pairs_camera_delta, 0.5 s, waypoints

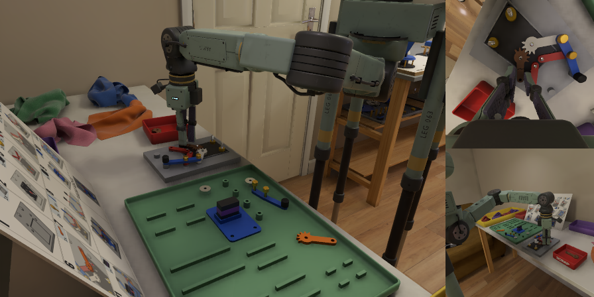R -101 -31 914, -1 89 45, -34 43 -84, 17. Camera 436, 1 -89 -45

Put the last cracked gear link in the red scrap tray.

position x=+1 y=+8 z=+4
